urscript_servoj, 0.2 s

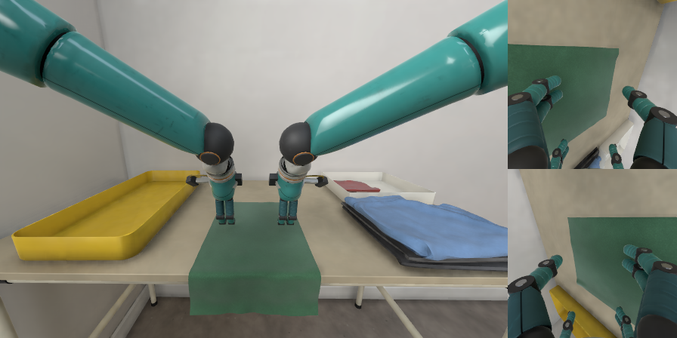R joints 98 36 -103 79 49 -50 -89, 665 -80 74, 65 0 -76, -76 1 -65, 90, tips 0 -54 146, 12 53 147, -12 53 147. L joints 101 33 -107 77 52 -47 -89, 668 68 74, 65 -1 -76, 76 -1 65, 90, tips 0 54 145, 12 -53 146, -12 -53 147. Torso joints 467. Base. Head 0 14. Camera 201 0 287, 97 0 -25, 0 -100 0
servoj([1.7174, 0.6224, -1.7921, 1.3807, 0.8616, -0.8806, -1.5603]) # right
rq_move(74) # right
set_thumb([0.000, -0.054, 0.146]) # right
set_index([0.012, 0.053, 0.147]) # right
set_middle([-0.012, 0.053, 0.147]) # right
servoj([1.7660, 0.5810, -1.8693, 1.3413, 0.9126, -0.8169, -1.5548]) # left
rq_move(73) # left
set_thumb([0.000, 0.054, 0.145]) # left
set_index([0.012, -0.053, 0.146]) # left
set_middle([-0.012, -0.053, 0.147]) # left
set_torso([0.467])
set_base([0.000, 0.000, 0.0000])
set_head([0.0016, 0.2499])

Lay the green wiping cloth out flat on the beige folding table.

servoj([1.6979, 0.5797, -1.7895, 1.2688, 0.8712, -0.8334, -1.6072]) # right
set_thumb([0.000, -0.053, 0.145]) # right
set_index([0.012, 0.054, 0.146]) # right
set_middle([-0.012, 0.054, 0.147]) # right
servoj([1.7447, 0.5407, -1.8653, 1.2318, 0.9332, -0.7762, -1.6072]) # left
